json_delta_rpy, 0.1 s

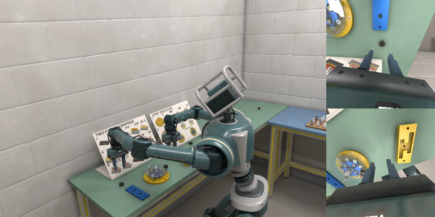R 387 -101 113, 0 -1 -100, -53 -85 1, 34. L 589 179 121, 0 0 -100, 48 88 0, 42. Base. Camera -203 1196 861, 42 -85 -31, -91 -42 -6

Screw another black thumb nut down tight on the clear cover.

{"right": {"position": {"x": -0.4, "y": -21.4, "z": -0.1}, "rotation": {"roll": 0.0, "pitch": 0.1, "yaw": 11.2}}, "left": {"rotation": {"roll": 0.0, "pitch": -0.1, "yaw": 6.6}}}
